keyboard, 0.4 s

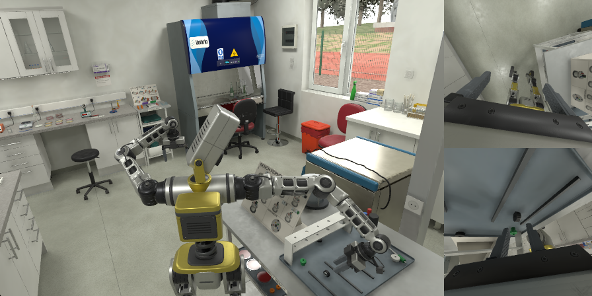R 417 931 865, -61 75 24, -36 1 -93, 35. L -296 631 1385, 0 100 0, 100 0 -1, 110. Base. Camera 1004, -3 39 92, 100 7 0

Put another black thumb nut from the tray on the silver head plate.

R> d6 r1 w23 q28 j2 z5
